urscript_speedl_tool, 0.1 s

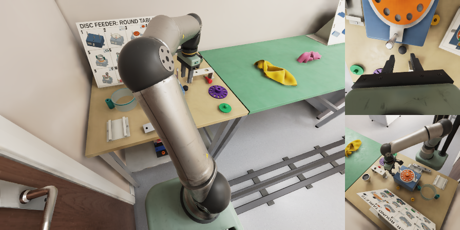R 69 408 557, 0 100 -1, -52 1 85, 43. Base. Camera 486, 0 79 62, 100 0 0

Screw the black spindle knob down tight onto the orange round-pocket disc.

speedl(in_tool([-0.003, 0.003, 0.013, 0.00, 0.00, 0.00]), a=5)
rq_move(154)
set_base([0.000, 0.000, 0.00])
